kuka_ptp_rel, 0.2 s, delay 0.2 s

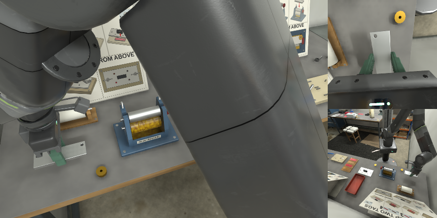R joints -24 47 78 0 54 -44, 590 171 65, 0 0 -100, -93 37 0, 39. Torso joints 482. Base. Camera 210 187 535, 50 -47 -72, -66 -75 2

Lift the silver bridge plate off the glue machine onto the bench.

PTP_REL {A1 -0.08, A2 1.16, A3 0.11, A4 0.00, A5 -1.27, A6 0.08}
GRIP(29.4)
